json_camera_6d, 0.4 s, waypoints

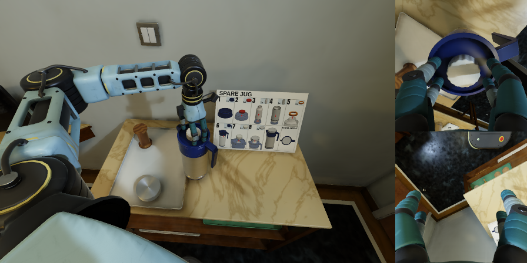R 426 205 243, 0 67 74, -83 -42 38, 112, tips 19 -66 131, 19 66 131, -19 66 131, -19 -66 131. L -17 -3 601, -1 67 74, 49 65 -58, 68, tips 17 46 137, 19 -38 138, -19 -38 138, -19 45 137. Base. Head 34 48. Camera 737, 0 -67 -74
{"right": {"position": [0.426, 0.205, 0.243], "rotation": [-0.560, 0.616, -0.554, -0.828, -0.416, 0.375], "gripper": 0.112, "thumb": [0.019, -0.066, 0.131], "index": [0.019, 0.066, 0.131], "middle": [-0.019, 0.066, 0.131], "ring": [-0.019, -0.066, 0.131]}, "left": {"position": [-0.017, -0.003, 0.601], "rotation": [0.874, -0.357, 0.329, 0.486, 0.651, -0.584], "gripper": 0.068, "thumb": [0.017, 0.046, 0.137], "index": [0.019, -0.038, 0.138], "middle": [-0.019, -0.038, 0.138], "ring": [-0.019, 0.045, 0.137]}, "base": [0.000, 0.000, 0.000], "head": [0.594, 0.837]}

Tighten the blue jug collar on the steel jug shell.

{"right": {"position": [0.426, 0.206, 0.243], "rotation": [-0.560, 0.616, -0.553, -0.828, -0.417, 0.374], "gripper": 0.112, "thumb": [0.019, -0.066, 0.131], "index": [0.019, 0.066, 0.131], "middle": [-0.019, 0.066, 0.131], "ring": [-0.019, -0.066, 0.131]}, "left": {"position": [0.096, -0.029, 0.656], "rotation": [0.874, -0.362, 0.324, 0.485, 0.651, -0.583], "gripper": 0.112, "thumb": [0.031, 0.093, 0.112], "index": [0.019, -0.103, 0.103], "middle": [-0.019, -0.103, 0.104], "ring": [-0.019, 0.103, 0.103]}, "base": [0.000, 0.000, 0.000], "head": [0.594, 0.837]}
